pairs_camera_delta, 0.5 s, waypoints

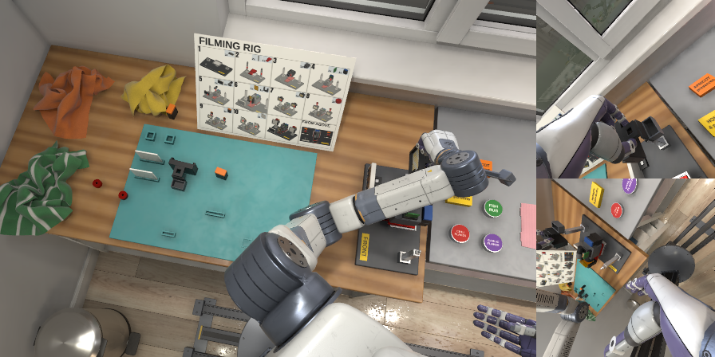R 458 282 812, -94 -33 7, 4 8 100, 96, tips 15 -12 123, 21 106 124, 4 106 125, -13 107 122, -28 104 102. L 400 -49 1000, -6 29 96, -17 94 -29, 12, tips 15 -29 124, 16 -66 125, 7 -45 62, -10 -42 56, -22 -42 51. Base. Camera 1139, 0 -31 -95

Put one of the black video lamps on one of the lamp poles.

R: position x=+0 y=+0 z=+0 | L: position x=-1 y=+8 z=+27 rotation rx=+0.1 ry=+0.1 rz=+0.0 grip=-12 thumb thumb_x=+2 thumb_y=-19 thumb_z=-6 index index_x=+2 index_y=+18 index_z=-6 middle middle_x=+0 middle_y=+0 middle_z=+0 ring ring_x=+0 ring_y=+1 ring_z=+1 little little_x=+1 little_y=+0 little_z=+0
